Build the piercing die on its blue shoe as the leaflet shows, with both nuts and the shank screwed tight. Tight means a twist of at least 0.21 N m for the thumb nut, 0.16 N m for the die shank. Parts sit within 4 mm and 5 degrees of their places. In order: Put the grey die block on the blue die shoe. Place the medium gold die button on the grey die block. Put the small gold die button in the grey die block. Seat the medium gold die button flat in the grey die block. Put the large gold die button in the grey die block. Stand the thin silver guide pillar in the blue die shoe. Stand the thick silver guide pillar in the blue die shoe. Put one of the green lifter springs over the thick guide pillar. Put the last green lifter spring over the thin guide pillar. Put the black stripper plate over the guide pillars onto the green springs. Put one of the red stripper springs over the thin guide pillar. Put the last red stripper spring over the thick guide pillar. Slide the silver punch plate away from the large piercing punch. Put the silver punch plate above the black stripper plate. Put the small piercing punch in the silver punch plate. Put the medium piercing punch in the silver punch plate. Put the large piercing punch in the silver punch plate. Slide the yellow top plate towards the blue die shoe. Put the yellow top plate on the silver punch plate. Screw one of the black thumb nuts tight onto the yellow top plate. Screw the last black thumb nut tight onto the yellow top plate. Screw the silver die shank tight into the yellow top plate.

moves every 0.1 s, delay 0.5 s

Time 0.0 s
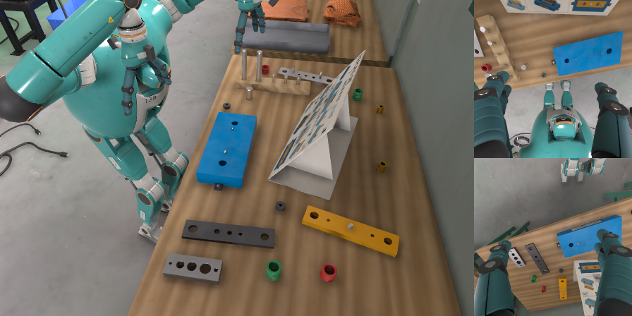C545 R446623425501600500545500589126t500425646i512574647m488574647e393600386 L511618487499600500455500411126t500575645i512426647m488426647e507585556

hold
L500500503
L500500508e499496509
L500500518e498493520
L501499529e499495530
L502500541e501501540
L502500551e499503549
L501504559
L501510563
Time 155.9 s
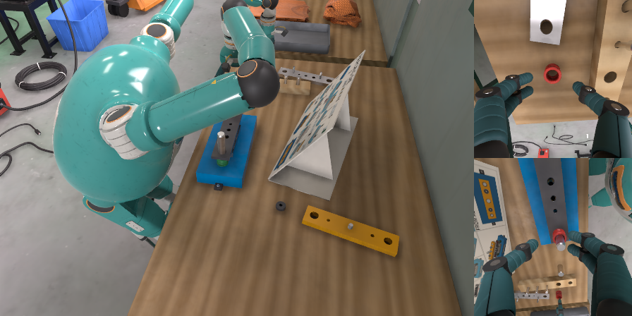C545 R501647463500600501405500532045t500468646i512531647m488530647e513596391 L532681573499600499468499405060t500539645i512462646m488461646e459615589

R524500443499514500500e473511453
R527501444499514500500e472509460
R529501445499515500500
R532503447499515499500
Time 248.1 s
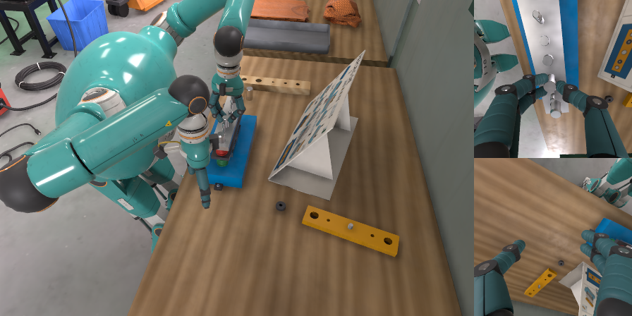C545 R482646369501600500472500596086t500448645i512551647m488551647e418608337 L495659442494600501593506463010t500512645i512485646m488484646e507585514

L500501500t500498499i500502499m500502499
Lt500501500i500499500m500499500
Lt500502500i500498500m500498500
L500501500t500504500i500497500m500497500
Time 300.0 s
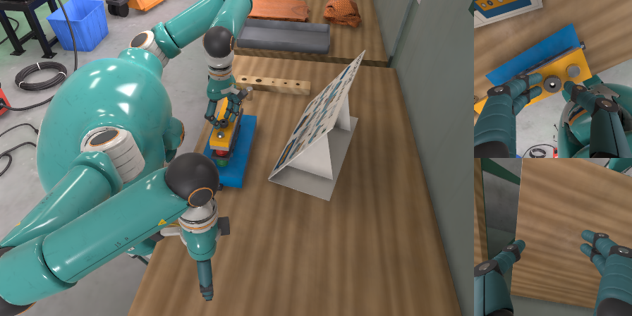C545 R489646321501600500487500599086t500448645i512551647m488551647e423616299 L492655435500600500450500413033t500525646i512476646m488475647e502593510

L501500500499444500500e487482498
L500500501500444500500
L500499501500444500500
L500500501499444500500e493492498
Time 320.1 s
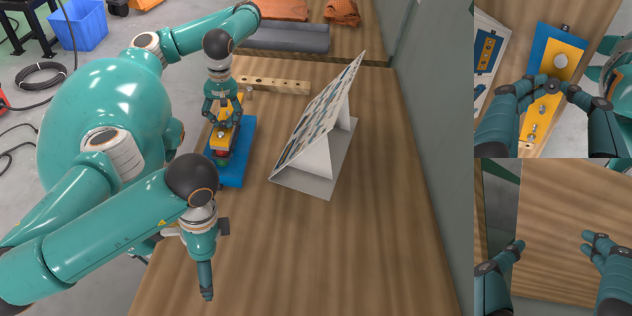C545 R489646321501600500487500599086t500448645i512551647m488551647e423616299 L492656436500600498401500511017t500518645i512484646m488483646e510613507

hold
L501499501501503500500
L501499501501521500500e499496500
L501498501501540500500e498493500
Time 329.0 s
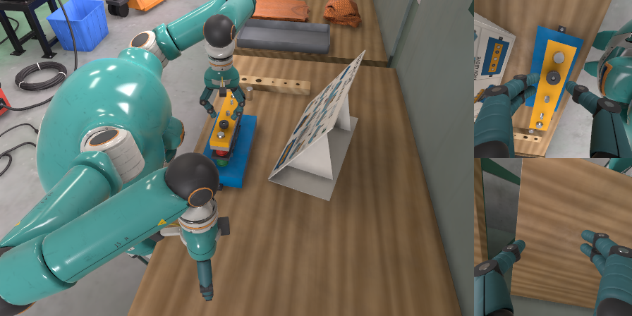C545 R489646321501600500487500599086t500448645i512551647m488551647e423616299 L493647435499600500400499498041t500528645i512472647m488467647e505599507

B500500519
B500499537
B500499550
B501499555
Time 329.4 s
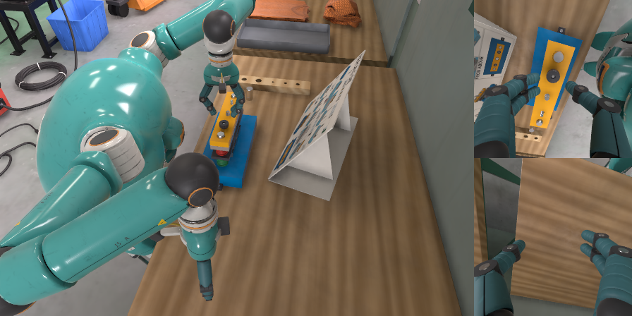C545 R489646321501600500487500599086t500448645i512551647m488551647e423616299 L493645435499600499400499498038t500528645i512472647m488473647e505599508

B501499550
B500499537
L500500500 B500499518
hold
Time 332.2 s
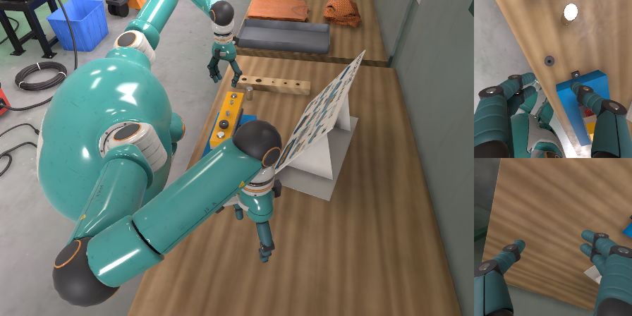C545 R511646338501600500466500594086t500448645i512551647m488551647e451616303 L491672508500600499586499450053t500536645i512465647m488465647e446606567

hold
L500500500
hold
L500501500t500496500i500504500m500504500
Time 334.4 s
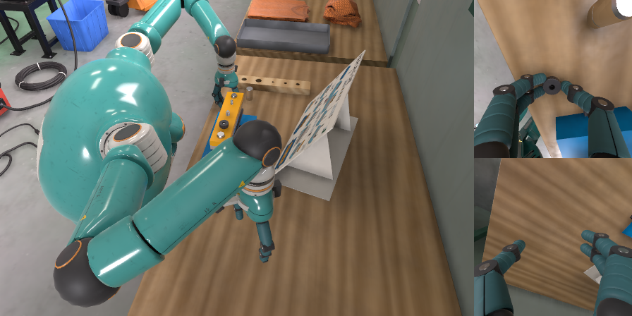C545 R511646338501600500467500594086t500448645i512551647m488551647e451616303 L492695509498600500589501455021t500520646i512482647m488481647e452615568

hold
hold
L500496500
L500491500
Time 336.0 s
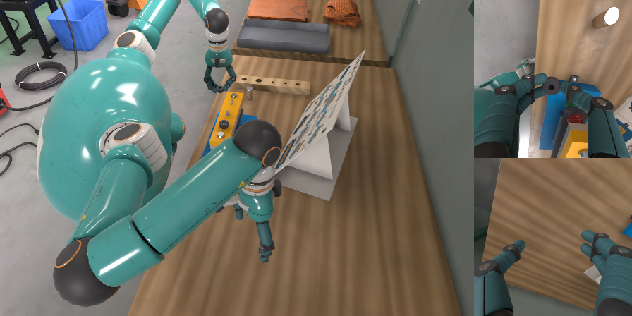C545 R511646338501600500467500594086t500448645i512551647m488551647e451616303 L486665495500600499600500508017t500517644i512484646m488482647e452600562

L519486468500457500500e517479467
L521494472500462499500e515484469
L519503478499470499500
L515509484499478500500
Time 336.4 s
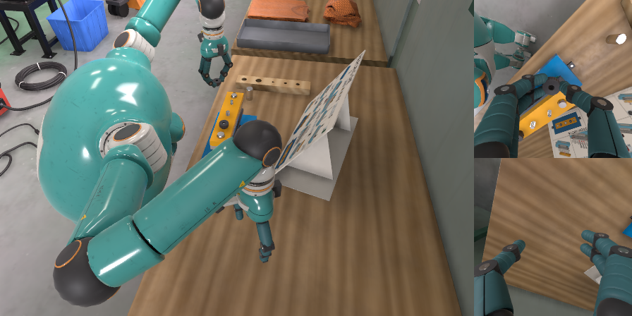C545 R511646338501600500466500594086t500448645i512551647m488551647e451616303 L486649481500600499578500562017t500517644i512484646m488482647e458590553

L510511491500487500500
L505510496500494499500
L501506499
hold
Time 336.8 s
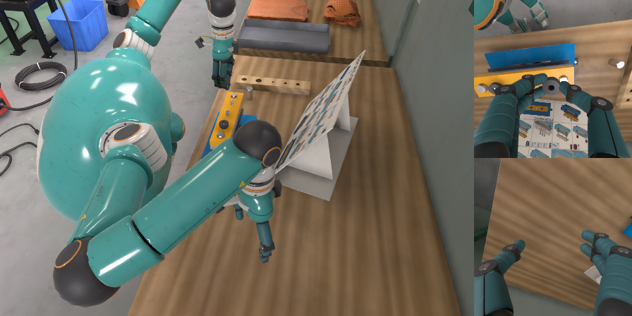C545 R511646338501600500466500594086t500448645i512551647m488551647e451616303 L495645467500600500524500597017t500517644i512484646m488482647e467580536

hold
hold
L500504501497500500500
L499509502494500500500
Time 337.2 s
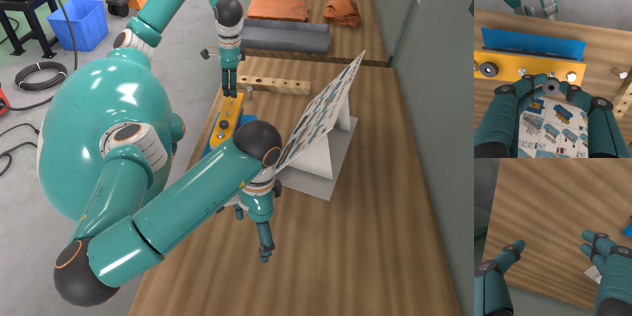C545 R511646338501600500466500594086t500448645i512551647m488551647e451616303 L498649464501600500512500599017t500517644i512484646m488482647e470580533

L498511502
L498511501498500500500
L500511500
L500510500
hold
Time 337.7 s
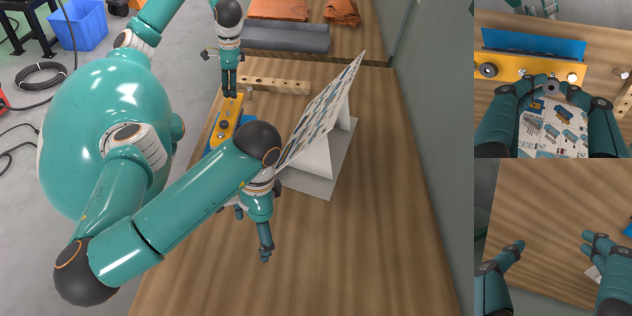C545 R511646338501600500467500594086t500448645i512551647m488551647e451616303 L498650464501600497512503599017t500517644i512484646m488482647e469581535

hold
L501501500502524500500
L501501499504549500500e512510496
L501501499505558500500
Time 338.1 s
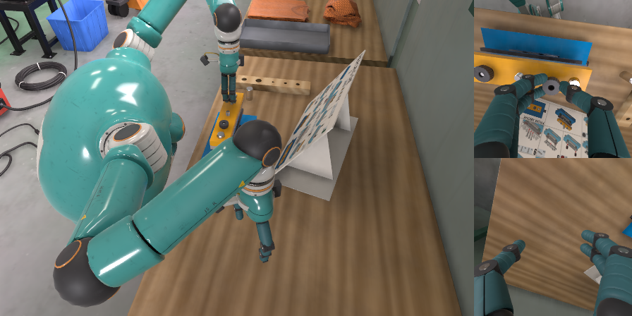C545 R511646338501600500467500594086t500448645i512551647m488551647e451616303 L497655465501600494512506599017t500517644i512484646m488482647e470583537

L500500498504559499500
L500500498503559499500
L500500499502559500500e510512499
L499500499501560500500
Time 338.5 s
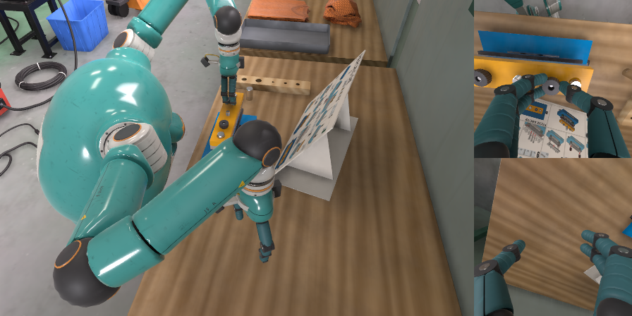C545 R511646338501600500467500594086t500448645i512551647m488551647e451616303 L497655465500600495525505597017t500517644i512484646m488482647e471584536

L499501499501560500500
L498501499501559500500e508513501
L498500499501559500500
L498500499500559500500
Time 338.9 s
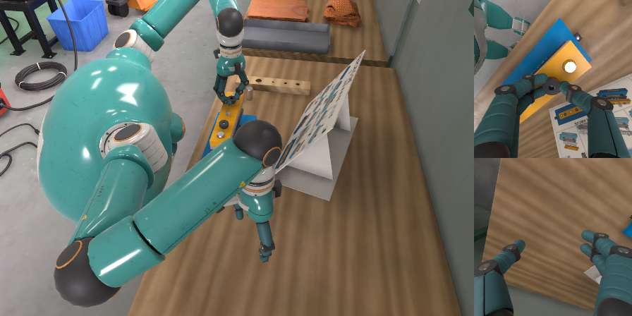C545 R511646338501600500467500594086t500448645i512551647m488551647e451616303 L498655464499600500590501544017t500517645i512484646m488482646e477590535

L498501500500559500500e506513501
L498501500500559500500
L497500501501560500500
L498500501501560500500
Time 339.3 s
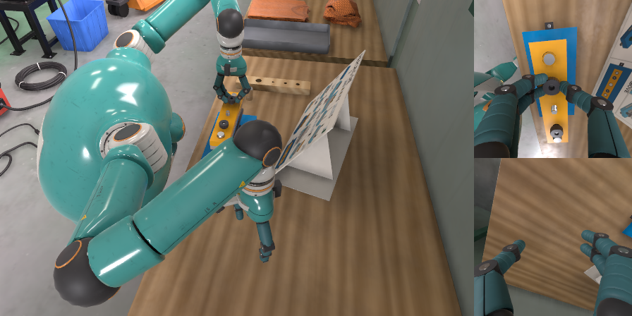C545 R511646338501600500467500594086t500448645i512551647m488551647e451616303 L498655464499600501591501458017t500517645i512484646m488482646e480596536

L498501501500559500500e504512502
L498501502500559500500
L498500502500559500500
L499501502501559500500
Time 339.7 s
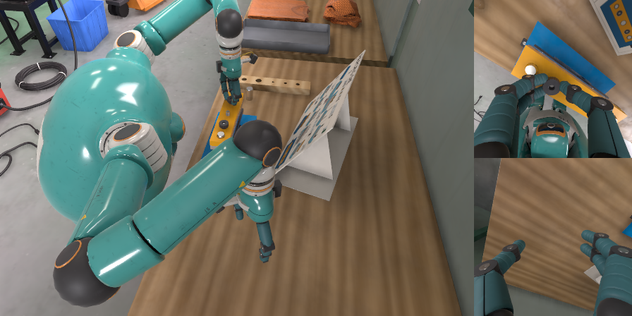C545 R511646338501600500467500594086t500448645i512551647m488551647e451616303 L498655464500600500516500401017t500517645i512484646m488483646e484603536

L499501503501559500500
L499500503501559500500e504514501
L500501503500559500500
L500501502501559500500e501505501
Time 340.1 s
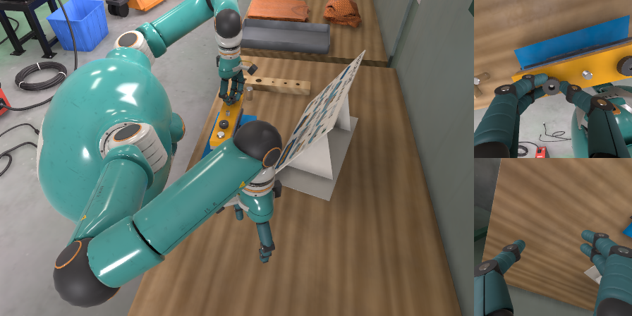C545 R511646338501600500466500594086t500448645i512551647m488551647e451616303 L497656463501600500434500425017t500517645i512484646m488483646e486609537

L501500502501559500500e500500500
L501501502501559500500
L501501502501555500500
L501500501501535501500
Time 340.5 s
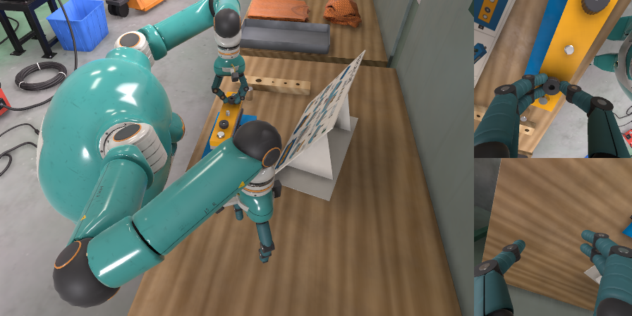C545 R511646338501600500467500594086t500448645i512551647m488551647e451616303 L497656464501600499400501503017t500517645i512484646m488482646e489616536

L501500501500513501500
L501501501500502500500
hold
L501500500t500477489i500518492m500521491e499496500
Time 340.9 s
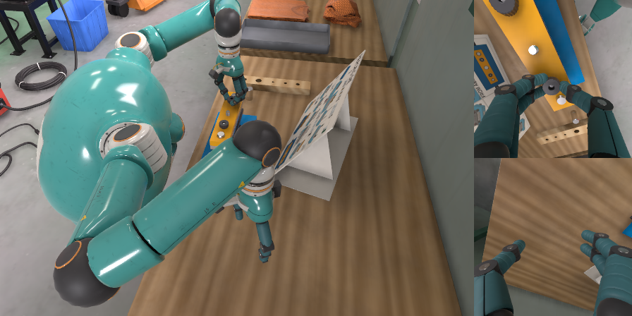C545 R511646338501600500466500594086t500448645i512551647m488551647e451616303 L497656464500600499438501579017t500517645i512484646m488482646e490619536

L501499500t500492497i500507498m500507498e498492500
L501498501501500500500t500501500i500499500m500499500e497489500
L501498501t500502500i500498500m500498500e497490501
L501498501501498500500t500503500i500497500m500497500e497490501
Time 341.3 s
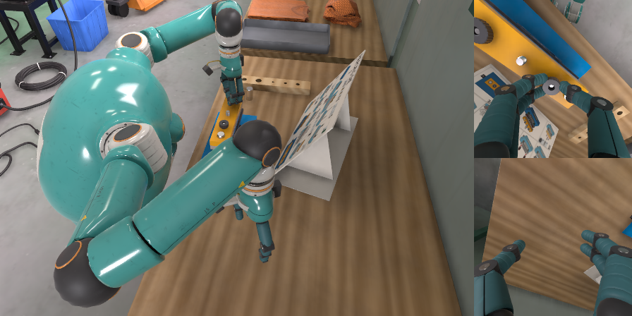C545 R511646338501600500467500594086t500448645i512551647m488551647e451616303 L497656464500600499456501590017t500517645i512484646m488482646e490620536

L501498501501492501500t500503500i500496500m500496500e498492500
L501499500501483500500t500506500i500493500m500494500
L501500500500466500500t500504500i500494500m500496500
L500501500499451500500t500503500i500496500e494488504
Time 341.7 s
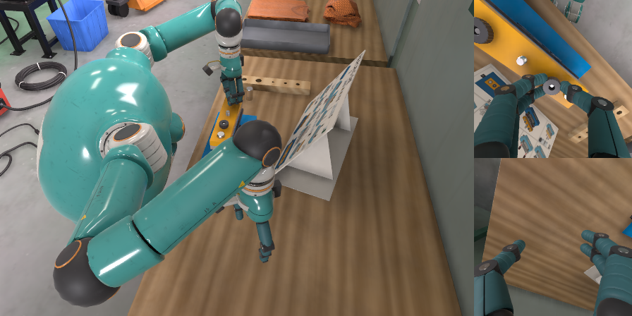C545 R511646338501600500467500594086t500448645i512551647m488551647e451616303 L497655464500600500456500590020t500519645i512482647m488481647e489616536

L499499499499445500500i500499500
L499499499500444500500
L500500499500443500500e494486501
L500500499499443500500
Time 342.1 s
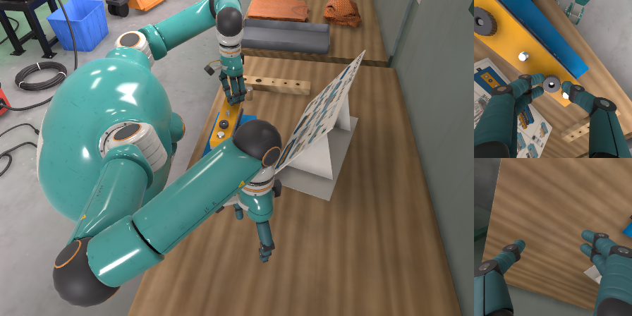C545 R511646338501600500467500594086t500448645i512551647m488551647e451616303 L498655465499600501445499583028t500523645i512478647m488477647e488614536

L500500500499443500500
L500500500499443500500e492485501
L500500499499444500500
L500500499500444500500
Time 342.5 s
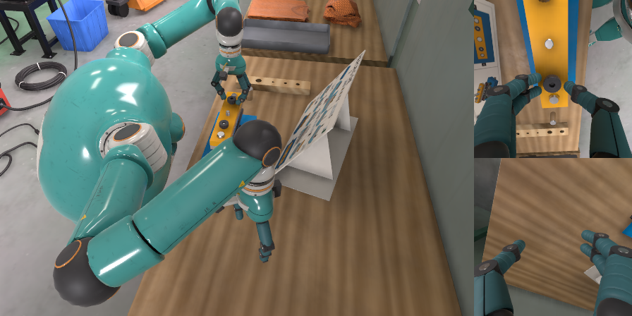C545 R511646338501600500466500594086t500448645i512551647m488551647e451616303 L497655464499600500402499521034t500525645i512475647m488475647e486609537

L501500500500443500500
L501500500499443500500
L501500500499444500500
L500500500500443500500
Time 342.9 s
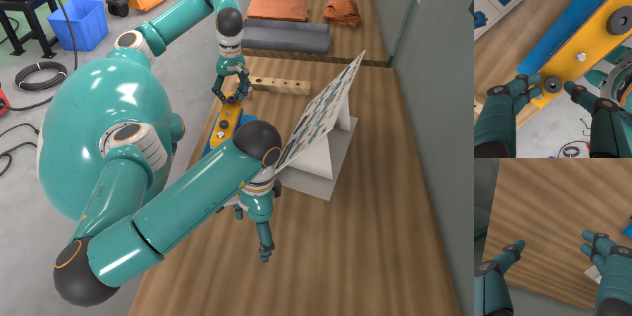C545 R511646338501600500466500594086t500448645i512551647m488551647e451616303 L498655464499600499420499440034t500525645i512475647m488475647e483603537

L501499500500443500500e492484497
L501499500500444500500
L500500501500444499500
L500500501499443499500e492486496
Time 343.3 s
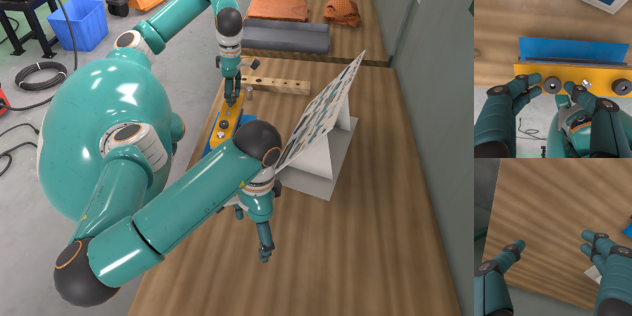C545 R511646338501600500467500594086t500448645i512551647m488551647e451616303 L498655464500600499503499400034t500525645i512475647m488475647e480597537

L500500501499443500500
L500500500499444500500e492485494
L500500500500444500500
L500499501500443500500
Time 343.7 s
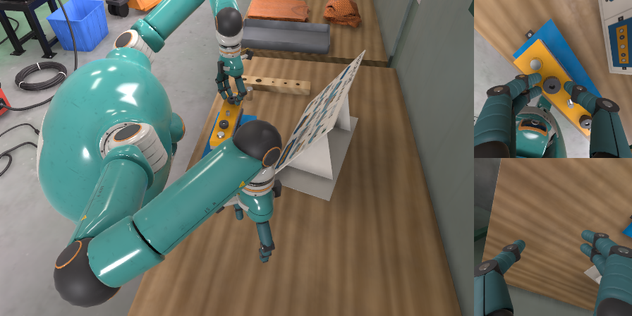C545 R511646338501600500467500594086t500448645i512551647m488551647e451616303 L498655464501600500577499436034t500525645i512475647m488475647e477590535

L500500501499443500500e490485493
L500501501499443500500
L499501500500444500500
L499501500500448500500
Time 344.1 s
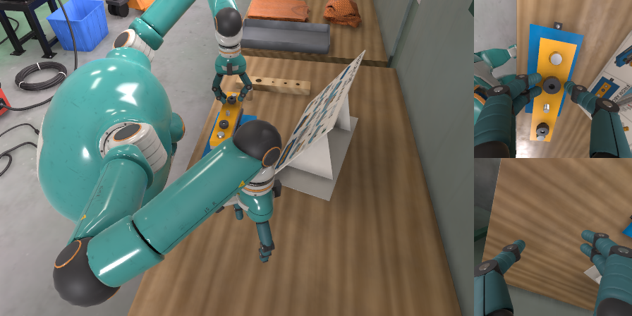C545 R511646338501600500467500594086t500448645i512551647m488551647e451616303 L498655464501600500599499515034t500525645i512475647m488475647e473584533

L500501500500467499500
L500501500500488500500
hold
hold
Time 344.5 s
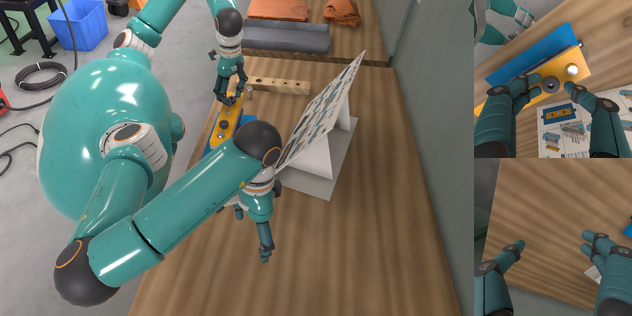C545 R511646338501600500466500594086t500448645i512551647m488551647e451616303 L498655464500600501553499585034t500526645i512475647m488475647e470578530

hold
hold
L500500500499502500500t500495501i500506500m500506500
L500501500499505500500t500491501i500510500
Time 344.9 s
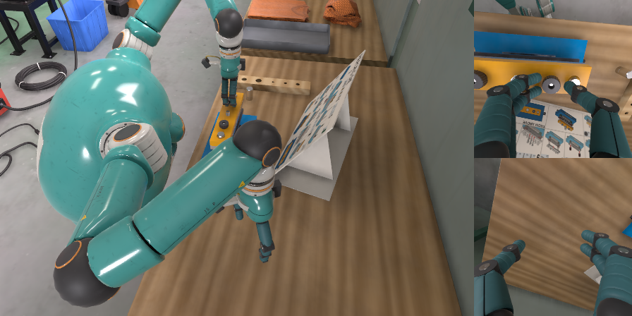C545 R511646338501600500467500594086t500448645i512551647m488551647e451616303 L498655464500600501516499599034t500525645i512475647m488475647e468576529

L499501500499511500500t500495500i500505500e501502502
L499501500499520501500t500494500i500505500m500506500
L500500500500535501500t500494498i500504499m500504499e512518510
L501500500500548500500t500484494i500511496m500511496
L501500499500554500500t500479490i500514494m500514494
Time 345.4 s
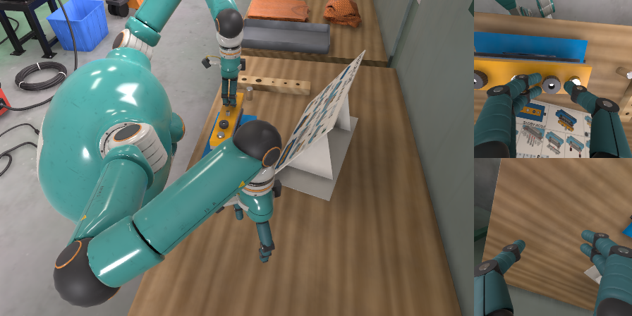C545 R511646338501600500466500594086t500448645i512551647m488551647e451616303 L498656464500600501518500598029t500524646i512477647m488477647e469576529

L500500499501555500500t500479490i500515494m500515494
L500500499501556500500t500481492i500513495
L500500499501556500500t500480491i500514495m500516494e508512503
L499500499500555500500t500478490i500516494m500517493
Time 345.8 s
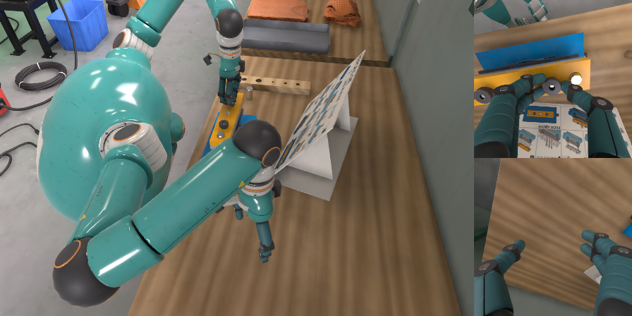C545 R511646338501600500467500594086t500448645i512551647m488551647e451616303 L498656464499600500556501583021t500519646i512482647m488481647e472582533

L499500499500555500500t500477489i500517494m500518493
L499500499501556500500e507512502
L498500499501556500500
L498500500501556500500i500516494
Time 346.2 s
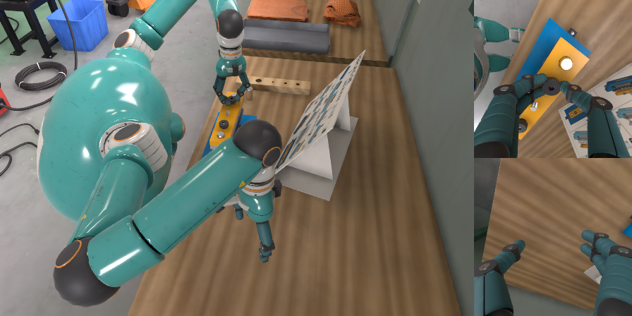C545 R511646338501600500467500594086t500448645i512551647m488551647e451616303 L498656464499600501599500515018t500517645i512483646m488482646e477589534

L498500500501556500500
L498500500501555500500e505511502
L498500501501555501500e503508503
L498500501501556501500t500478490i500515494m500517494e503507501
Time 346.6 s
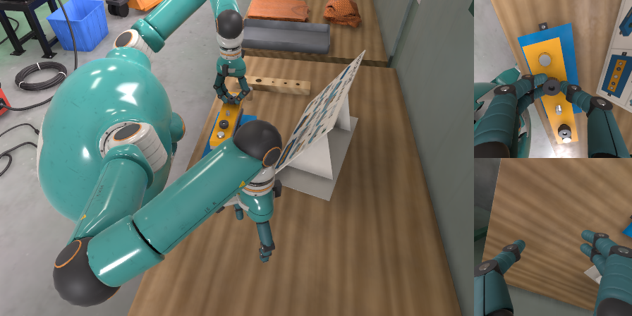C545 R511646338501600500466500594086t500448645i512551647m488551647e451616303 L498656464500600501578500437018t500517645i512484646m488482646e480595536

L498500501501556500500
L499500502500556500500
L499500502500556500500e503511503
L499500502501555500500m500516494
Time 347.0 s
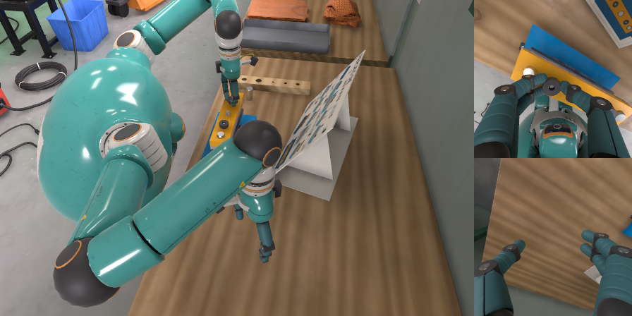C545 R511646338501600500466500594086t500448645i512551647m488551647e451616303 L498656463501600500506500400018t500518645i512484646m488482646e482600536

L500500502501555500500t500479491
L500500502501556500500i500514495
L500500502501556500500
L501500502501555500500e504512501
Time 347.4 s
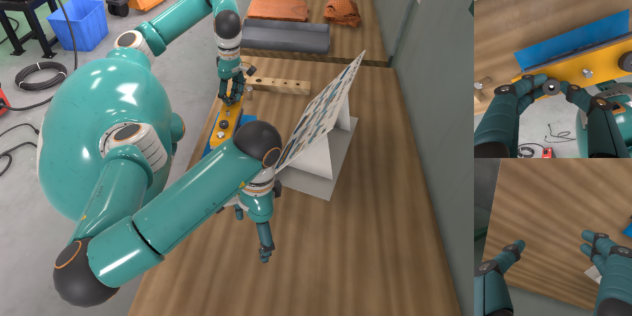C545 R511646338501600500467500594086t500448645i512551647m488551647e451616303 L497656463501600499430500429018t500518645i512484646m488482646e484605537

L501500502501555500500
L501500502501555500500
L502500501500552500500
L501500501500533500500t500480491m500515494
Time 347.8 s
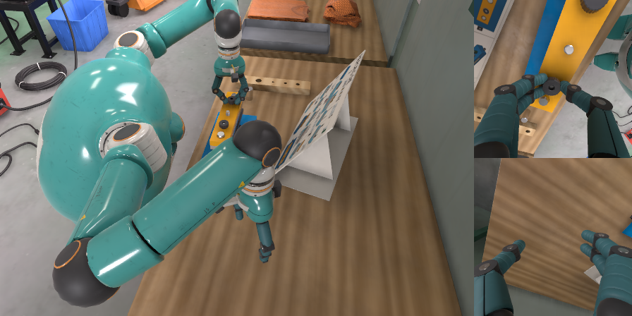C545 R511646338501600500466500594086t500448645i512551647m488551647e451616303 L497656464501600499400501494018t500518645i512484646m488482647e486610537

hold
L501500500
hold
Lt500485494i500510496m500512496
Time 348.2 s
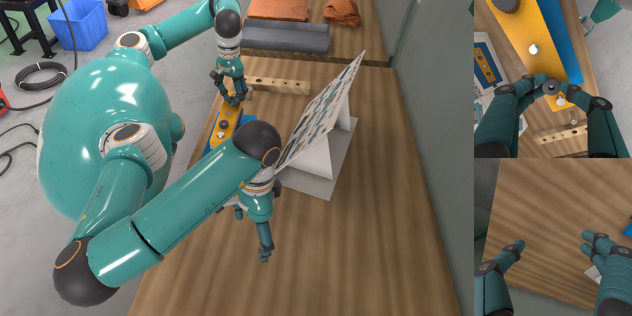C545 R511646338501600500466500594086t500448645i512551647m488551647e451616303 L497656464500600499428501569018t500517645i512483646m488482647e488616537

L501499500501500500500t500495498i500504499m500504499e499495500
L501498500t500501500i500499500m500499500
L501498500t500502500i500498500m500498500
L501498500500498500500t500503500i500497500m500497500
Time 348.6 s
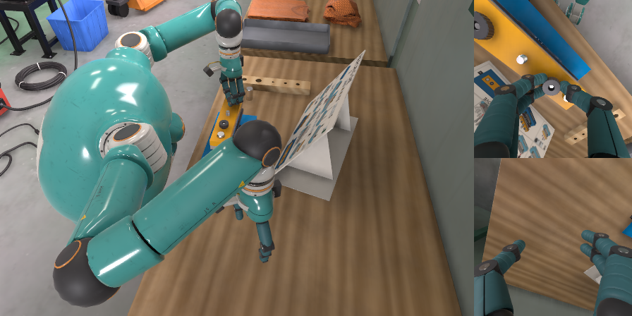C545 R511646338501600500467500594086t500448645i512551647m488551647e451616303 L497656464499600499451501587018t500517645i512483646m488482647e489618536

L501497500500492500500t500504500i500496500m500496500
L501497500501482500500t500506500i500493500m500495500e495484502
L500499500500466500500i500495500m500497500e491476503
L499499500500452500500t500503500
